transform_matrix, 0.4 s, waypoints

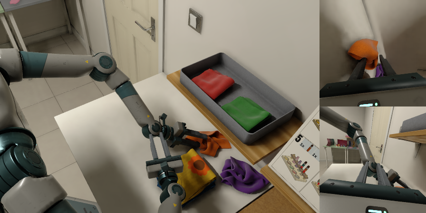R 532 -143 224, 35 94 -4, 94 -35 -1, 30. L 767 -161 49, 80 -38 -47, 42 -20 88, 52. Base. Camera 175 -717 1115, 37 58 -73, 84 -54 0
right matrix: 0.018 0.938 0.345 0.532 0.032 -0.346 0.938 -0.143 0.999 -0.006 -0.036 0.224; gripper: 0.030
left matrix: 0.425 0.422 0.800 0.767 0.905 -0.197 -0.377 -0.161 -0.002 0.885 -0.466 0.049; gripper: 0.052
base: 0.000 0.000 0.000

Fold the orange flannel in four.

right matrix: 0.018 0.938 0.345 0.532 0.032 -0.346 0.938 -0.143 0.999 -0.006 -0.037 0.224
left matrix: 0.426 0.424 0.799 0.764 0.905 -0.198 -0.377 -0.159 -0.001 0.884 -0.468 0.043; gripper: 0.027
